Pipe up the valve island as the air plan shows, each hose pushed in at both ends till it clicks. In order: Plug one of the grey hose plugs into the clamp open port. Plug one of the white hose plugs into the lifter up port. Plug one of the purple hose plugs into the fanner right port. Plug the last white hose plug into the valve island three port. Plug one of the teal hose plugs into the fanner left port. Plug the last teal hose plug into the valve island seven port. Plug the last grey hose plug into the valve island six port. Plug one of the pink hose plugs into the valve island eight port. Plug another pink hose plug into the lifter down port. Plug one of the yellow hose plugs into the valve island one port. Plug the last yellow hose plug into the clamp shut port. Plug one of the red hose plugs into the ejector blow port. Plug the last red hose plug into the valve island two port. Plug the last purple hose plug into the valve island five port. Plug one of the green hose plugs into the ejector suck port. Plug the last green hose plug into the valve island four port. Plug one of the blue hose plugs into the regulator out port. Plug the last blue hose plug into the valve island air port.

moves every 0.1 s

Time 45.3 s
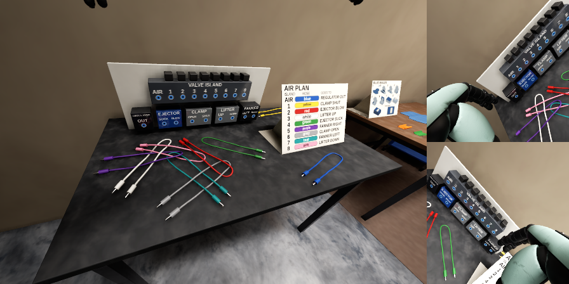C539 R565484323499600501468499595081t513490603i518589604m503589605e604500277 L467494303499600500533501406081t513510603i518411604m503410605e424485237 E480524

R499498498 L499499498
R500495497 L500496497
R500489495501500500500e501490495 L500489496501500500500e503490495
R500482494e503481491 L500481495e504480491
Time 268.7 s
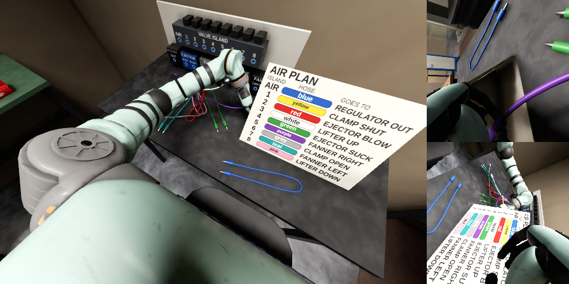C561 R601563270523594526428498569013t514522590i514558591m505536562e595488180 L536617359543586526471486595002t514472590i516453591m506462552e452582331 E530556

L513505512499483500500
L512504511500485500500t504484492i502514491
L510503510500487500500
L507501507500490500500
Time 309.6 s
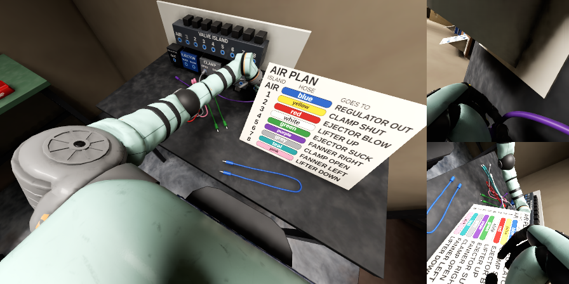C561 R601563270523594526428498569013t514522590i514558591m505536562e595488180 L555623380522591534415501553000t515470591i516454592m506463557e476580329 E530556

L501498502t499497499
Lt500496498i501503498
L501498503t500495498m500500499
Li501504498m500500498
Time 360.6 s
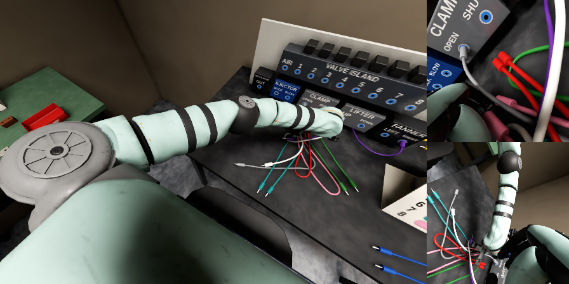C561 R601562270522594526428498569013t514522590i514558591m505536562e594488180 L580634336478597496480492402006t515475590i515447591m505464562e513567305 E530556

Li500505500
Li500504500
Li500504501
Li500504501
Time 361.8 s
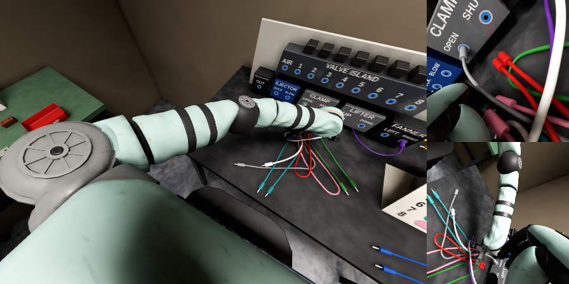C561 R601562270522594526428498569013t514522590i514558591m505536562e594488180 L580634336478597496480491402000t515470590i517457592m505464561e513567305 E530556

Lt502484491i503514489
Lm500500497
Lm500500497
hold
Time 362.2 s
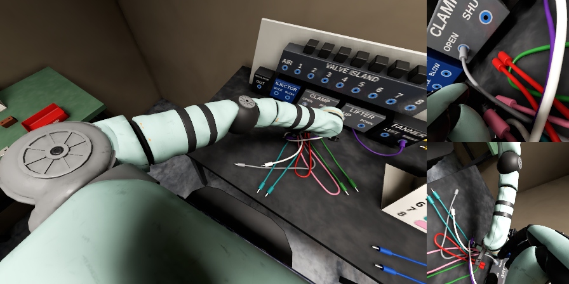C561 R601562270522594526428498569013t514522590i514558591m505536562e594488180 L580634336478597496480491402000t515470590i516457592m505464558e513567305 E530556

Lm500500497
hold
Lm500500497
hold
Lm500499498
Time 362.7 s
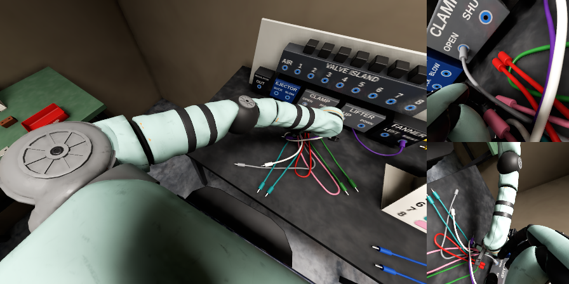C561 R601562270522594526428498569013t514522590i514558591m505536562e594488180 L580634336478597496480491402000t515470590i516457592m506464554e513567305 E530556

hold
L497499500m500499499
L496498501500501500500
L496497502501502500500
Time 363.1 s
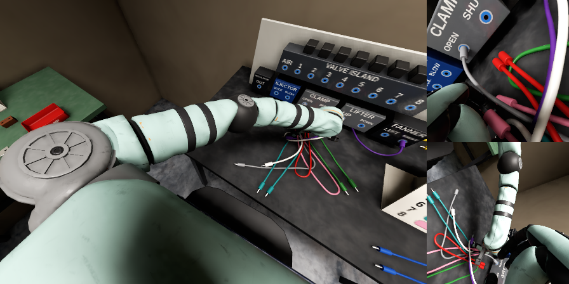C561 R601562270522594526428498569013t514522590i514558591m505536562e594488180 L579634336477597496479491403000t515470590i516457592m506462553e512566307 E530556

L496495503501503500500t502484491
L495493504501504500500t502486493i503513491
L495493504502506500500t501491495i502509494
L496494505502506499500t501492496i502508495
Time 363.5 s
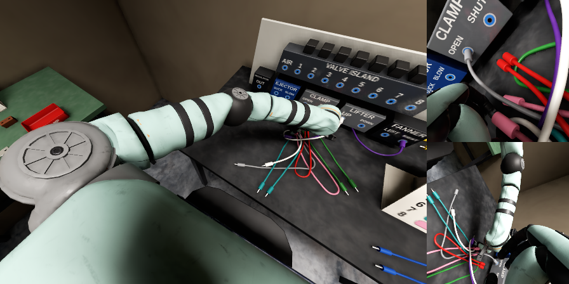C561 R601562270522594526428498569013t514522590i514558591m505536562e594488180 L578632338477597500472494404000t515470590i516457592m506462553e509565311 E530556

L496494505501506499500
L496495504501507500500
L496495504501506500500
L496496503500504500500
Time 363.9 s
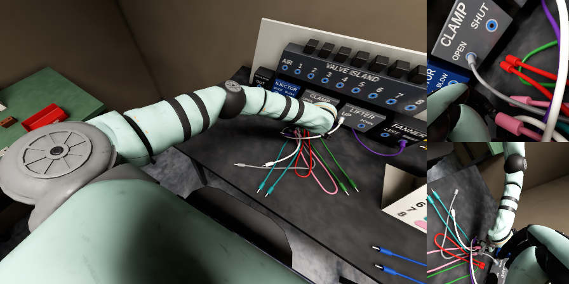C561 R601562270522594526428498569013t514522590i514558591m505536562e594488180 L577631340478597504463496407000t515470591i516457592m506462553e505564316 E530556

L497497502500503500500
L498497501e500496501
L499498500500501500500
hold
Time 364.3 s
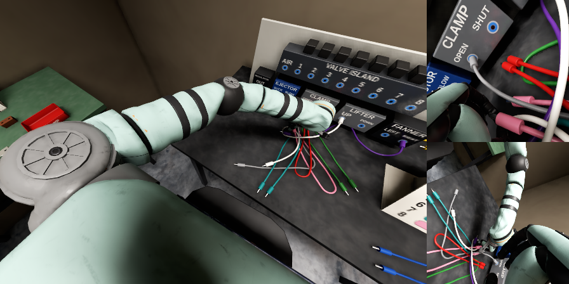C561 R601562270522594526428498569013t514522590i514558591m505536562e594488180 L577630341478597505460496408000t515470591i516457592m506462553e505563317 E530556

hold
L498498500
L498495500501501499500
L498491500
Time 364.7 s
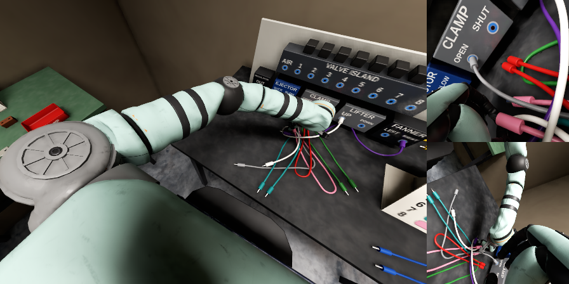C561 R601562270522594526428498569013t514522590i514558591m505536562e594488180 L577630341478597505460496409000t515470591i516457592m506462553e504562318 E530556

L497488501501502499500
L497486502502503499500
L498484502502503499500
L498484503501503499500
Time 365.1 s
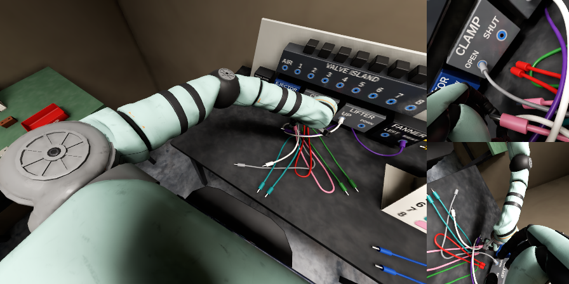C561 R601562270522594526428498569013t514522590i514558591m505536562e594488180 L576624342480598509456499410000t515470591i516457592m506462553e502559321 E530556

L498486502501503499500
L498488501t501491496i502509494
L498490500501501500500
L498492500501502500500
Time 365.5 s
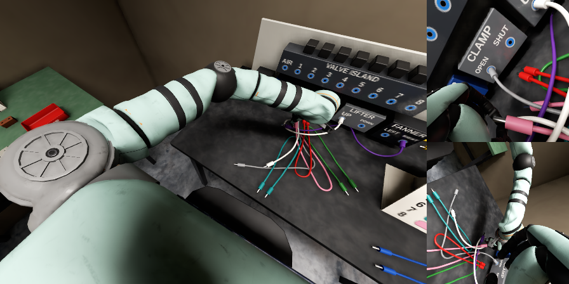C561 R601562270522594526428498569013t514522590i514558591m505536562e594488180 L576619342481598511453501412000t515470591i516457592m506462553e500556323 E530556

L498495501t501490495i502510493
L499497500
hold
Li502511492
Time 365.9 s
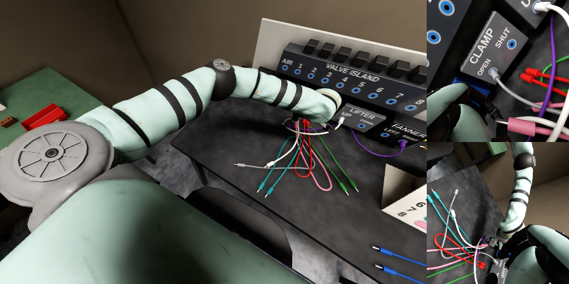C561 R601562270522594526428498569013t514522590i514558591m505536562e594488180 L576618343481598511452501412000t515469591i516457593m506462553e500556323 E530556

L498498500t501489494
L497495500501501499500
L496490501502502498500i502512492
L494486502503503498500t501488493
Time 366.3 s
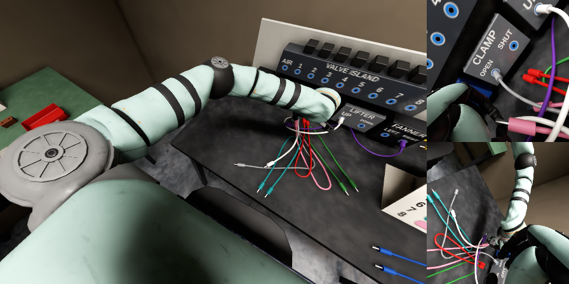C561 R601562270522594526428498569013t514522590i514558591m505536562e594488180 L576617343483598513451503413000t515469591i516457593m506462553e498555324 E530556

L494484502504504498500i502512491
L494482503504504497500
L494482503503504497500t501487493i502513491
L495484503503503498500i502513490e493489506
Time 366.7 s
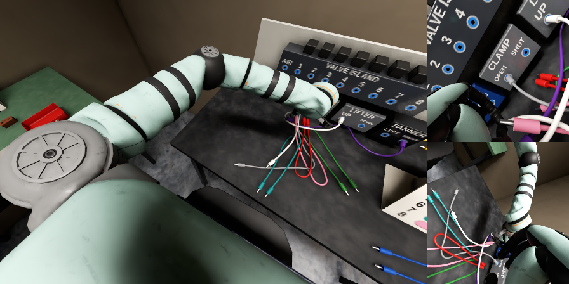C561 R601562270522594526428498569013t514522590i514558591m505536562e594488180 L574610344488597520446510417000t515469591i516457593m506462553e494551329 E530556

L495486502503503498500t502486492
L496488501502503499500t502485491i503515488
L496491501502502499500t502484490i503516487
L497495500
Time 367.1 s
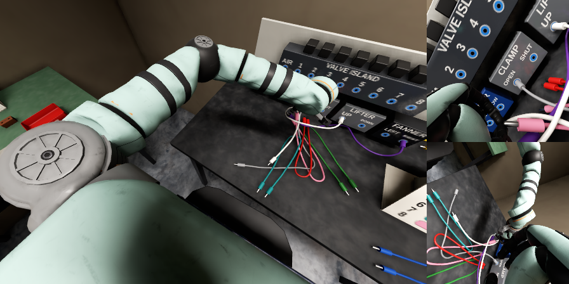C561 R601562269522594526428498569013t514522590i514558591m505536562e594488180 L573605345491597524443515419000t515469591i516457593m506462553e491547330 E530556

hold
hold
hold
hold
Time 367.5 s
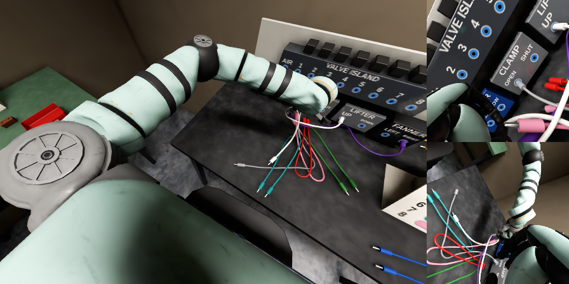C561 R601562269522594526428498569013t514522590i514558591m505536562e594488180 L573605345491597524443515419000t515469591i516457593m506462553e491547330 E530556

L498498500
hold
hold
hold
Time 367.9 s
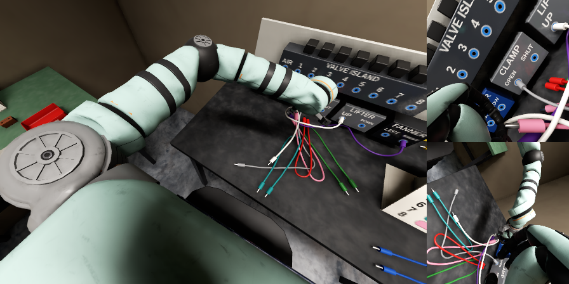C561 R601562269522594526428498569013t514522590i514558591m505536562e594488180 L573605346491597524443515419000t515469591i516457593m506462553e491547331 E530556

hold
hold
L497498500
L495499501
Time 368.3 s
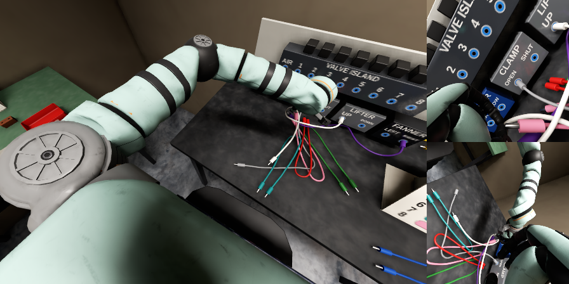C561 R601562269522594526428498569013t514522590i514558591m505536562e594488180 L572605346491597524443515419000t515469591i516457593m506462553e491547331 E530556

L493499503501501499500
L491499504501502499500
L491500503
L492500503501501499500
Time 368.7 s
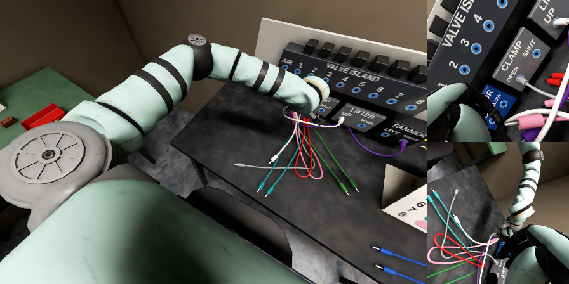C561 R601562269522594526428498569013t514522590i514558591m505536562e594488180 L570605347492596525441516421000t515469591i516457593m506462553e487547332 E530556

L493500502
L493499503501501500500
L494499502
L496499501t502483489
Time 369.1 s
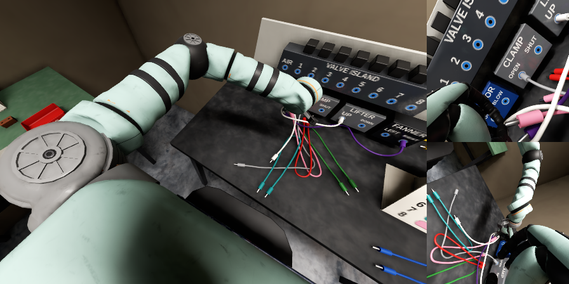C561 R601562269522594526428498569013t514522590i514558591m505536562e594488180 L567606348493596527440518422000t515470591i516457593m506462553e485548334 E530556

hold
hold
L498498500500501499500
hold
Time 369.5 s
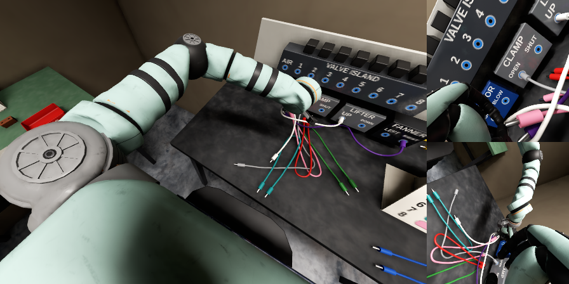C561 R601562269522594526428498569013t514522590i514558591m505536562e594488180 L567606349494596527440518422000t515470591i516457593m506462553e484548334 E530556

L497498499500500500500
hold
hold
L498498501500503500500
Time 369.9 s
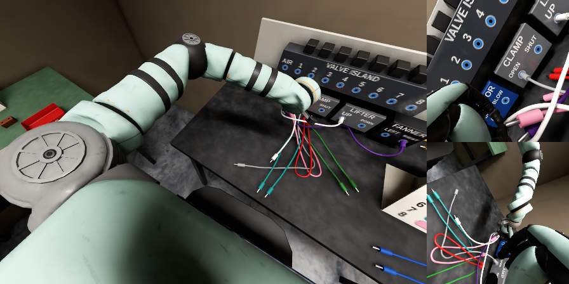C561 R601562269522594526428498569013t514522590i514558591m505536562e594488180 L567606349493596527440518422000t515470591i516457592m506462553e484548334 E530556

L496498501500505500500
L495497502500508500500
L494497502500510499500
L493497503500511499500
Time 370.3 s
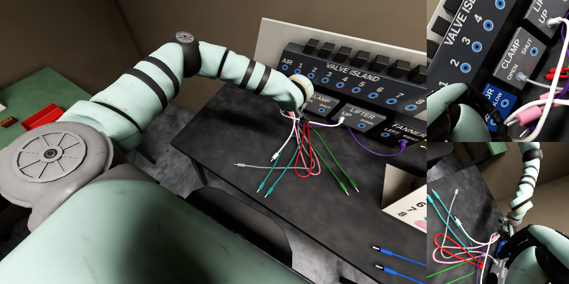C561 R601562269522594526428498569013t514522590i514558591m505536562e594488180 L566606350497596528432518429000t515470591i516457592m506462553e480548336 E530556

L494497503500511500500
L495497502500508500500
L496497501500505500500
L497497500500503500500
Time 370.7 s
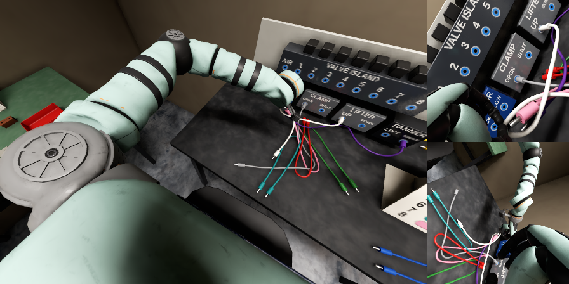C561 R601562269522594526428498569013t514522590i514558591m505536562e594488180 L565605350500596528424518437000t515470591i516457592m506462553e475547337 E530556

L498498500e500497500
hold
hold
hold
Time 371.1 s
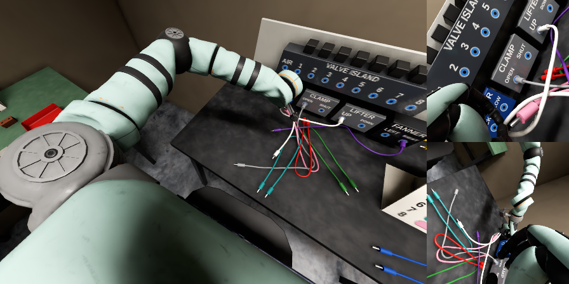C561 R601562269522594526428498569013t514522590i514558591m505536562e594488180 L565605351500596528423518439000t515470591i516457592m506462553e475546337 E530556

hold
hold
hold
L499497500499498500500
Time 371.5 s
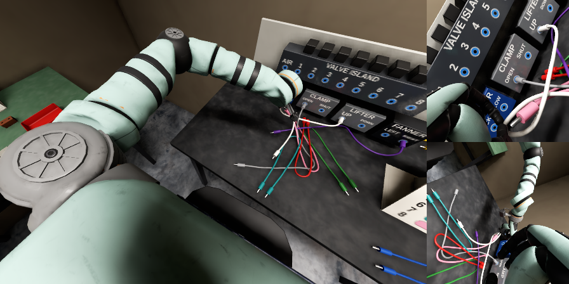C561 R601562269522594526428498569013t514522590i514558591m505536562e594488180 L565605351500596528423518439000t515470591i516457592m506462553e475546337 E530556

L501497499497495501500
L502496499495493501500
L503495499494491501500
L504495499494490502500
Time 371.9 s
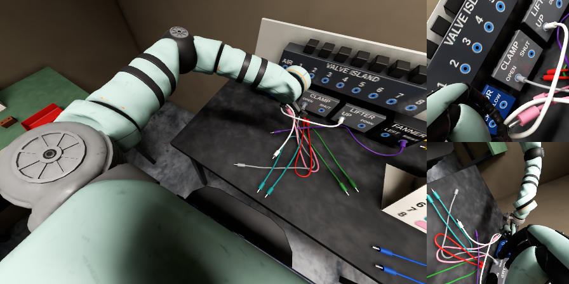C561 R601562269522594526428498569013t514522590i514558591m505536562e594488180 L566604350496598521430512430000t515470591i516457592m506462553e479545336 E530556

L504495498494490502500
L503495498493490502500
L503495499493490502500
L503495499494490501500
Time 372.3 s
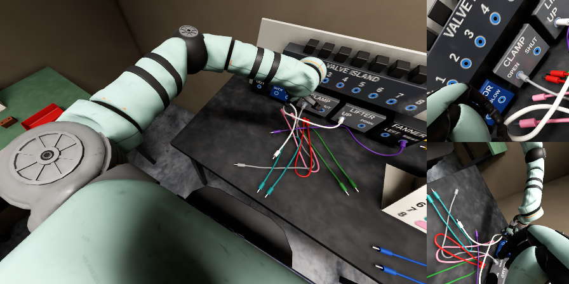C561 R601562269522594526428498569013t514522590i514558591m505536562e594488180 L568603350490599509442502419000t515470591i516457592m506462553e485544334 E530556

L503496499494490501500
L504496499494490502500
L504495499494490502500
L503495499494490501500
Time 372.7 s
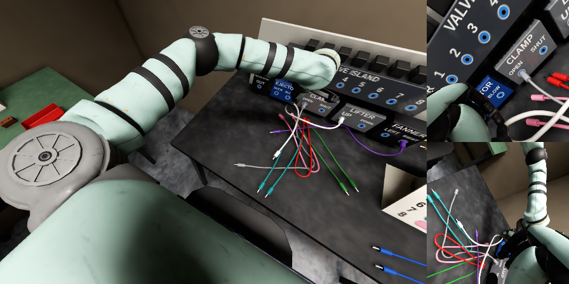C561 R601562269522594526428498569013t514522590i514558591m505536562e594488180 L570602349487599498456492411000t515470591i516458592m506462553e491543331 E530556

L503496499494490501500t502484490i503514489
L503496499494490502500t501489494i502510493
L503496499494490502500t501491495i502508494
L503496499494491501500
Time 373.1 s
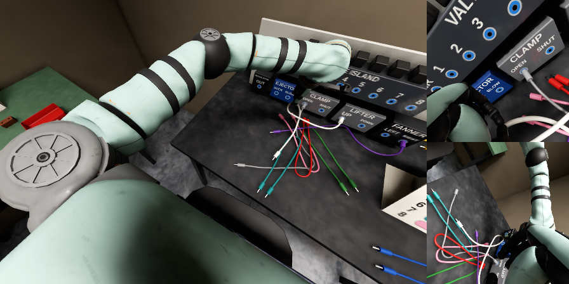C561 R601562269522594526428498569013t514522590i514558591m505536562e594488180 L572601349486598486471482406000t515470591i516457592m506462553e497543327 E530556

L502496499495492501500
L501497499497494501500
L501497499498496500500
L499497500499498500500
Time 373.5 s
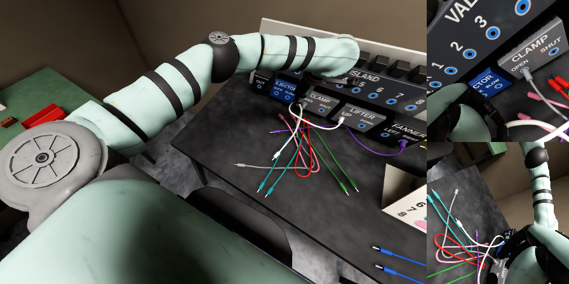C561 R601562270522594526428498569013t514522590i514558591m505536562e594488180 L574600348486597478480476405000t515470591i516457592m506462553e500544324 E530556

L498498500
hold
hold
L497503496
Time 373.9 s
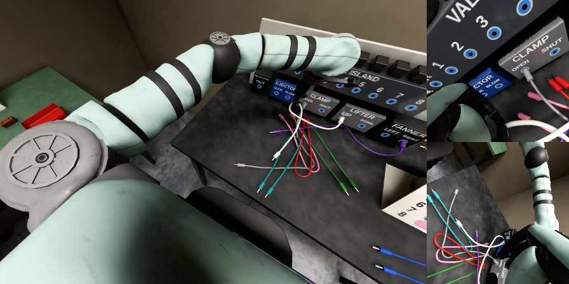C561 R601562270522594526428498569013t514522590i514558591m505536562e594488180 L574600348486597478481476405000t515470591i516457592m506462553e501544324 E530556

L495508494501500500500
L493512492502500499500
L492515490503500499500
L492517489503500500500
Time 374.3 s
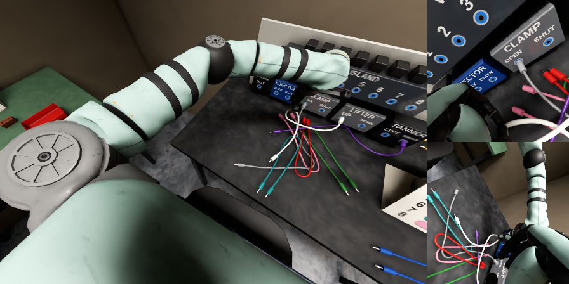C561 R601562270522594526428498569013t514522590i514558591m505536562e594488180 L571607344487597482480479404000t515470591i516457592m506462553e498546326 E530556

L493517489502500500500
L495517490502500501500
L496517489503500501500e504506497
L496517488503500501500e504506496
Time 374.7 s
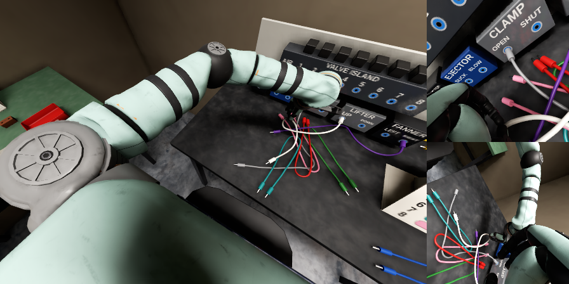C561 R601562269522594526428498569013t514522590i514558591m505536562e594488180 L570615340485598486481483403000t515470591i516457592m506462553e498549326 E530556

L497517488502501501500e505508495
L498515490502501501500
L498513491502500501500
L499510493502500501500
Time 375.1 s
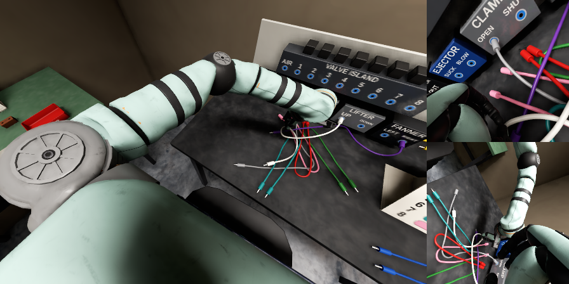C561 R601563270522594526428498569013t514522590i514558591m505536562e594488180 L570623336483598489480486403000t515470591i516457592m506462553e500552324 E530556

L499507495
L498503497501500500500
hold
hold
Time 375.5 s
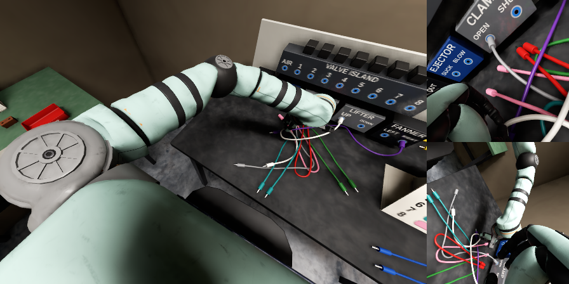C561 R601563270522594526428498569013t514522590i514558591m505536562e594488180 L569624335483598490480487403000t515470591i516457592m506462553e500553323 E530556

L499502499501500500500
L500506499502500499500
L500507499502500499500
L499507499502500500500
